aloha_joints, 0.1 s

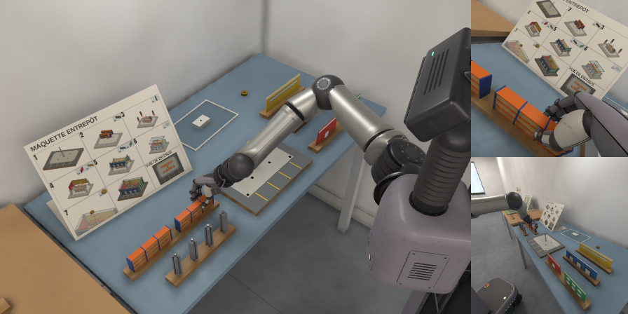R joints 106 58 46 104 -139 -41 115, 561 -230 799, 18 29 -94, 85 -52 0, 15, tips 13 25 104, 18 53 105, 3 54 105, -11 54 102. Torso joints 714. Base. Camera 310 604 1809, 12 -71 -69, -99 -16 -1
[1.847, 1.012, 0.804, 1.810, -2.425, -0.708, 2.004, 0.19, 0.013, 0.025, 0.104, 0.018, 0.053, 0.105, 0.003, 0.054, 0.105, -0.011, 0.054, 0.102, 0.714, 0.000, 0.000, 0.000]

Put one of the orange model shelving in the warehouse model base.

[1.875, 1.022, 0.801, 1.829, -2.400, -0.723, 1.984, 0.01, 0.015, 0.042, 0.099, 0.017, 0.043, 0.102, 0.003, 0.049, 0.103, -0.011, 0.051, 0.102, 0.714, 0.000, 0.000, 0.001]
